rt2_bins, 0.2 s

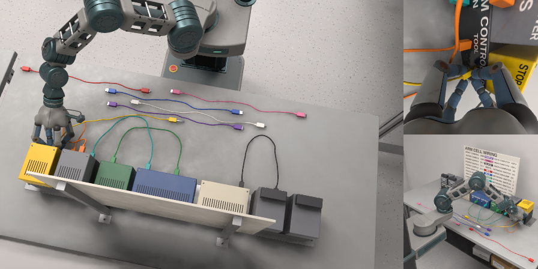R 641 -402 59, 70 -7 -71, 44 -75 50, 21, tips 0 -24 156, 14 0 152, 0 15 153, -23 0 156. Base. Camera 927 152 1248, -33 -5 -94, -17 98 1

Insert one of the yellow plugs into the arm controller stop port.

0 124 128 128 128 128 128 186 128 127 128 132 128 129 128 131 128 125 128 128 128 128 128
